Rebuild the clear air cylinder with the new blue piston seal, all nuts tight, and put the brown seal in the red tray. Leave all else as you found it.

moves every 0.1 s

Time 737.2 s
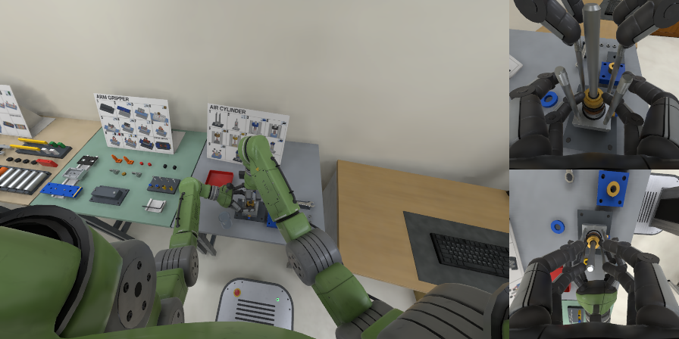C554 R501661340500600499494499400024t518480647i518520646m482520646r482480646e534614272 L497682341590543501501500400075t518545647i518455647m482479649r482518648e452632267

hold
hold
hold
Lr500488497
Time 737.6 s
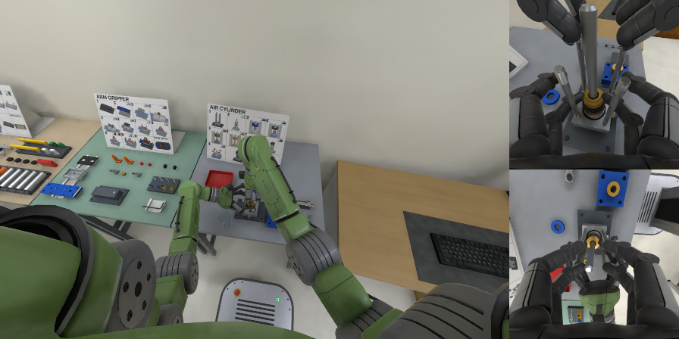C554 R501661340500600499494499400024t518480647i518520646m482520646r482480646e534614272 L497682341590543504505500400075t518545647i518455647m482478649r482518648e452632265

Lr500488497
L501501497500499500500
hold
hold
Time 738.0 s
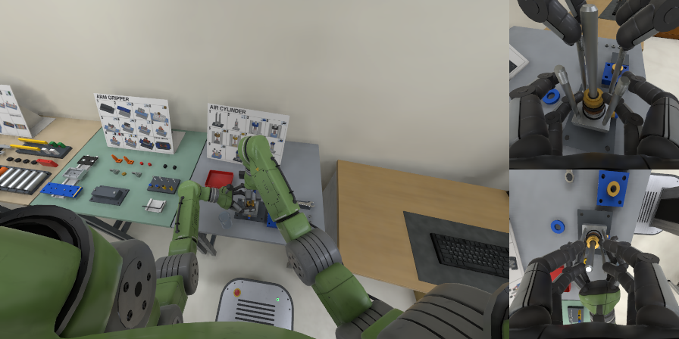C554 R501661340500600499494500400024t518480647i518520646m482520646r482480646e534614272 L497682341590543505506500400075t518545647i518455647m482477650r482519648e452632265

hold
Lr500488497
hold
hold
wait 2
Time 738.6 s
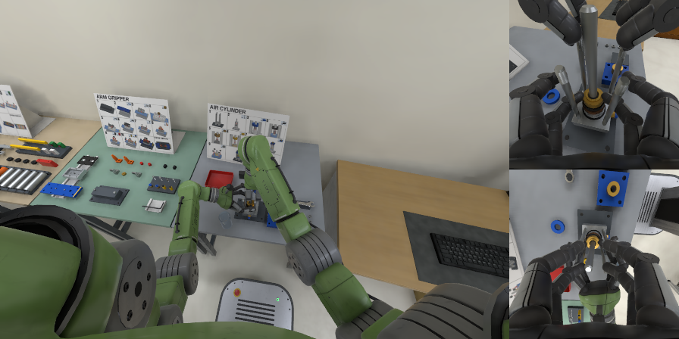C554 R501661340500600499494499400024t518480647i518520646m482520646r482480646e534614272 L497682341590543505506500400075t518545647i518455647m482477650r482518648e452632265

Lr500488496
Lr500487497
hold
Lr500487497
Lm500516496
hold
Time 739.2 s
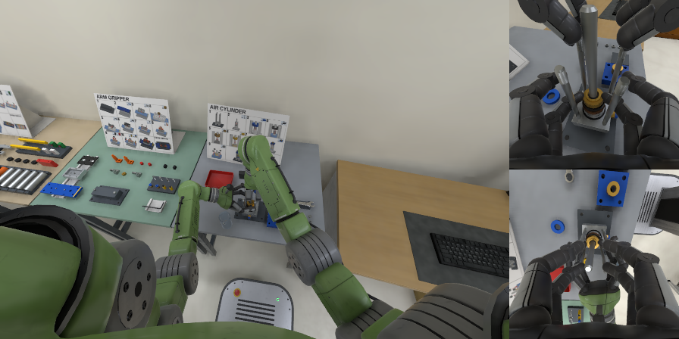C554 R501661340500600500494500400024t518480647i518520646m482520646r482480646e534614272 L497681341590543505506500400075t518545647i518455647m482477650r482518649e452632265

hold
Lm500493500r500508498
Lm500489500r500509498
Lm500486500r500509498
Lr500511499
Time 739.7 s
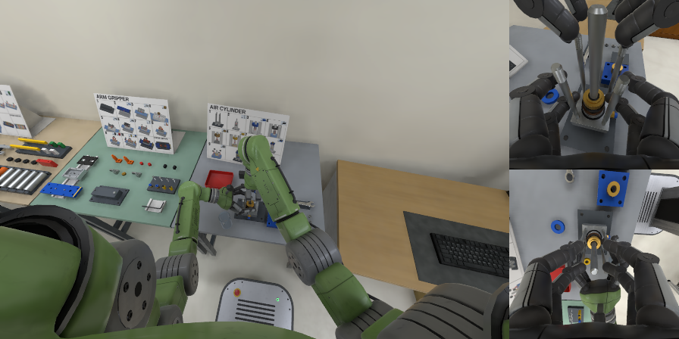C554 R501661340500600499494499400024t518480647i518520646m482520646r482480646e534614272 L497682341590543505506500400075t518545647i518455647m482469650r482525647e452632264

Lm500500499r500505500
Lm500505498r500502500
hold
Lm500503498
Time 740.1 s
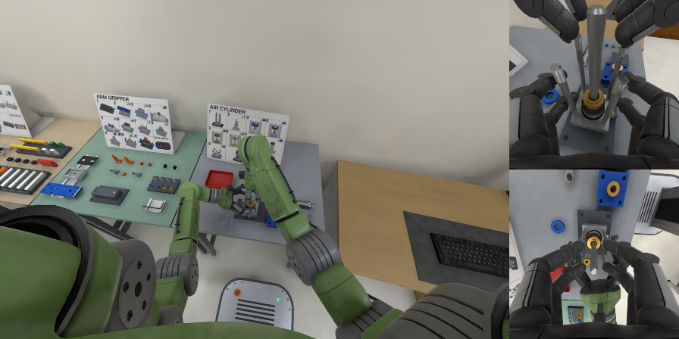C554 R501661340500600499494500400024t518480647i518520646m482520646r482480646e534614272 L497682341590543505506500400075t518545647i518455647m482470648r482530646e452632264

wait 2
Rt500497501i500503501m500503501r500498501
Rt500485504i500516504m500516504r500485504
Rt500466504i500535504m500535504r500466504
Rt500458501i500546500m500546500r500454500
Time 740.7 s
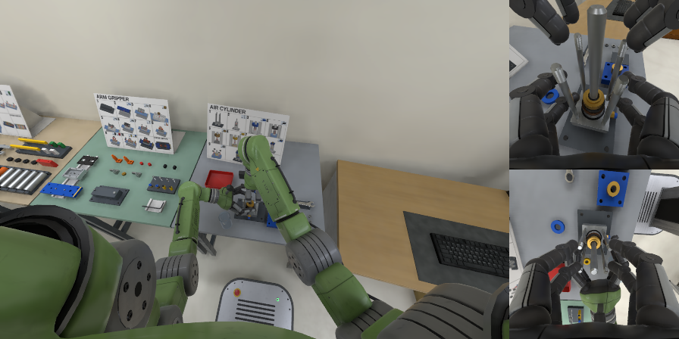C554 R501661340500600499494499400054t518464651i518535650m482535650r482466650e534614272 L497682341590543505506500400075t518545647i518455647m482470647r482530646e452632264

Rt500464496i500539496m500539496r500460496
Rt500478495
Rt500489497r500490497
hold
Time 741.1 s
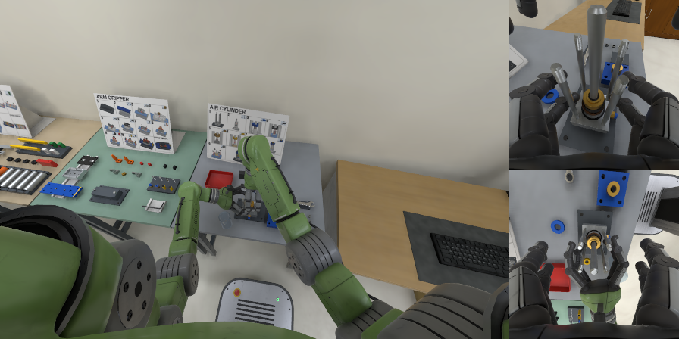C554 R501661340500600499494499400126t518427647i518572647m482573647r482427647e534614272 L497682341590543505506500400075t518545647i518455647m482470647r482530646e452632264

Rt500499500
hold
R501497499501501500500t500507500i500495500m500495500r500505500 L501500499500502500500e499506504
R501493498501503500500t500506500 L501500499500506500500
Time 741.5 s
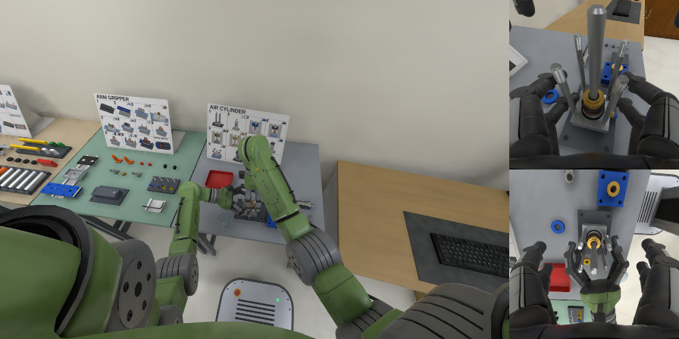C554 R501661340500600500494500400126t518426647i518573647m482573646r482426647e534614272 L497682341590543505506500400075t518545647i518455647m482470647r482530646e452633265

R500491498500504500500t500505500i500495500m500495500r500505500 L501500500500510500500
R500491499500505500500t500503500i500496500m500495500r500504500 L500498501500514500500
R500494499499505500500t500503500i500496500m500495500r500505500 L500500500500517500500
R501495499i500496500m500495500 L501499501500517500500
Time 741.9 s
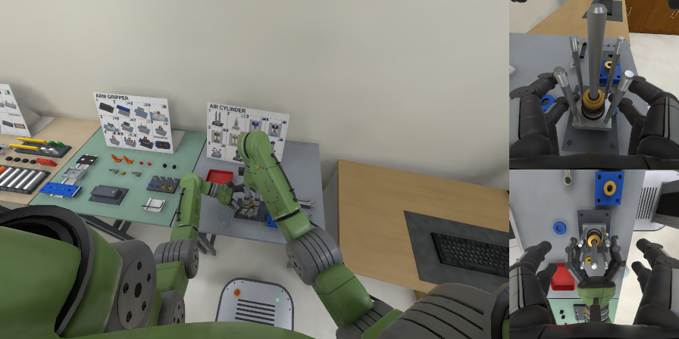C554 R501656340500600500487500401116t518434647i518566647m482566647r482434647e534612273 L497681341590542491490500401075t518545647i518455647m482470647r482530646e451630275

R501497499500502500500t500502500i500496500m500495500r500504500 L501499501500516500500
Rt500503500i500496500m500495500r500504500 L501499500500516501500
Rt500503500i500496500m500495500r500504500 L501499499500512501500
R501499498t500503500i500496500m500495500r500504500
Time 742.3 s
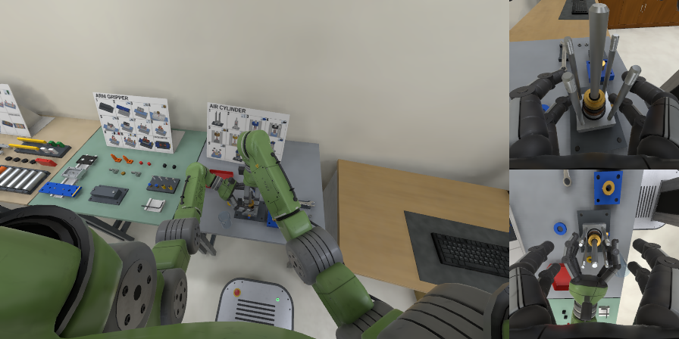C554 R501656340500600500485500401107t518438647i518561647m482559647r482440647e534611272 L498681340585542469466500406075t518545647i518455647m482470647r482530646e451626288

Rt500503500i500496500m500495500r500504500 L500499498500501500500
Rt500503500i500496500m500495500r500504500
Rt500504500i500496500m500495500r500504500
R501500499t500504500i500496500m500495500r500504500
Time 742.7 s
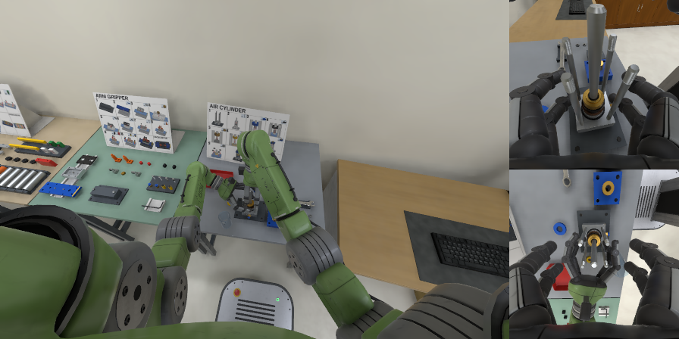C554 R501655340500600500485500401098t518442647i518556647m482553647r482444647e534611272 L497681340585542468465499406075t518545647i518455647m482470647r482530646e451626288

R501501499t500504500i500496500m500495500r500504500
R501503499t500504500i500496500m500495500r500504500
R501503499t500504500i500496500m500495500r500505500
R501502499t500504500i500496500m500495500r500505500
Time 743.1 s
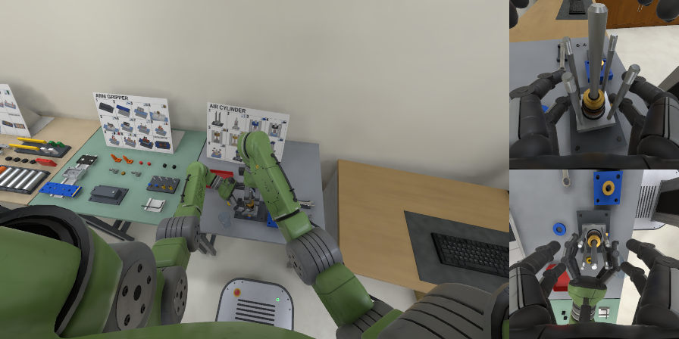C554 R501657340500600500485500401089t518447647i518551647m482547647r482449647e534612272 L497681340585542468465499406075t518545647i518455647m482470647r482530646e451626288

R500501499t500504500i500495500m500495498r500505500
Rt500504500i500495500m500495496r500505500
Rt500504500i500495500m500494494r500505500
R501499499t500504500i500495498m500495493r500505497
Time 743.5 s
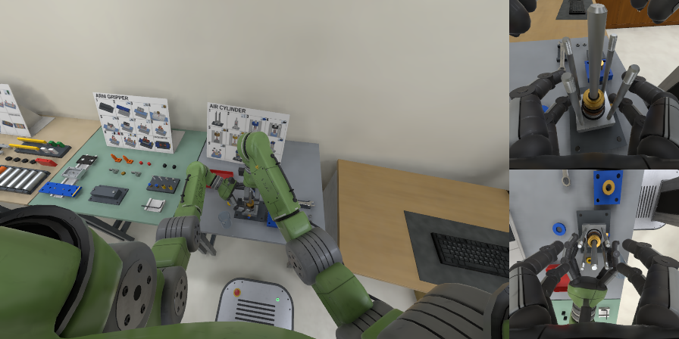C554 R501657340500600500485500401078t518452647i518546647m482540643r482455647e534612272 L497681340585542468465499406075t518545647i518455647m482470647r482530646e451626288

Rt500504499i500495496m500496493r500505495
Rt500503499i500494493m500496493r500505493
Rt500504497i500496493m500496493r500504493
Rt500506493i500496493m500496494r500504493
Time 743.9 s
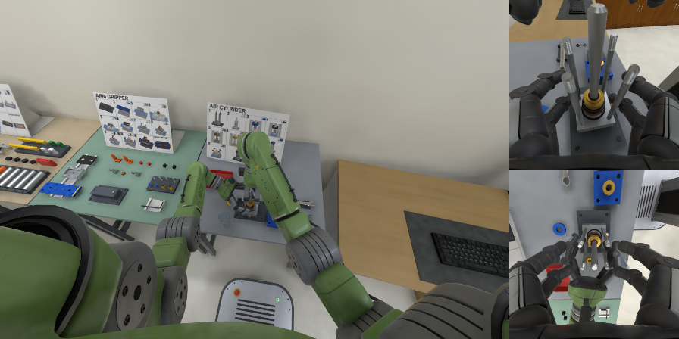C554 R501657340500600500485500401066t518456646i518538640m482534634r482462640e534612272 L497681340585542468465499406075t518545647i518455647m482470647r482530646e451626288

Ri500496493m500496496r500504493
Rt500505493i500495493m500495499r500505493
Rt500504494i500495494m500495500r500505495
Rt500504494i500495497m500495500r500505497
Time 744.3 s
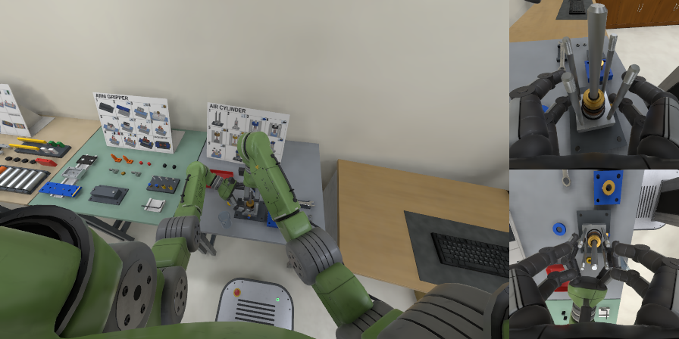C554 R501657340500600500485500401052t518464637i518532632m482529631r482468631e534612272 L497681340585542468465499406075t518545647i518455647m482470647r482530646e451626288

Rt500504494i500496499m500495500r500504499
Rt500504496i500495500m500495500r500505500
Rt500504498i500495500m500495500r500505500
Rt500504499i500495500m500495500r500505500
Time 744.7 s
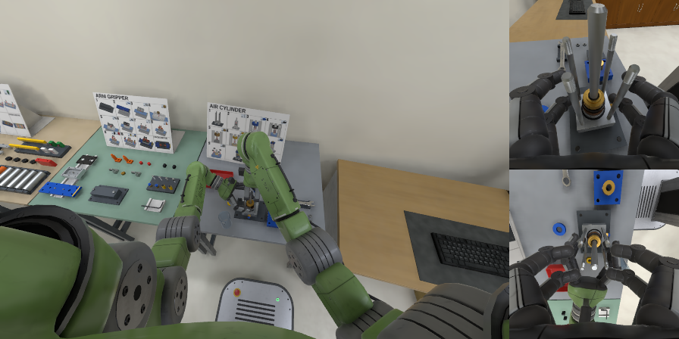C554 R501657340500600500485500401042t518469631i518527631m482523631r482473630e534612272 L497681340585542468465499406075t518545647i518455647m482470647r482530646e451626288

Rt500503500i500495500m500495500r500505500
Rt500506500i500495500m500495500r500505500
Rt500506500i500495500m500495500r500505500
Rt500505500i500495500m500495500r500505500
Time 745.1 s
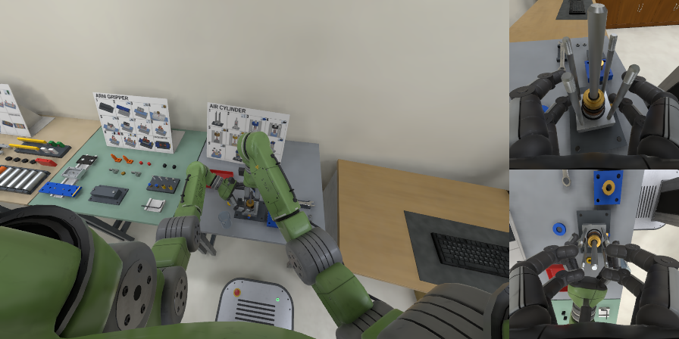C554 R501657340500600500485500401032t518474631i518522631m482518631r482478630e534612272 L497681340585542468465499406075t518545647i518455647m482470647r482530646e451626288

Rt500505500i500495500m500495500r500505500
Rt500504500i500495500m500495500r500505500
Rt500505500i500495500m500495500r500505500
Rt500505500i500495500m500495500r500505500
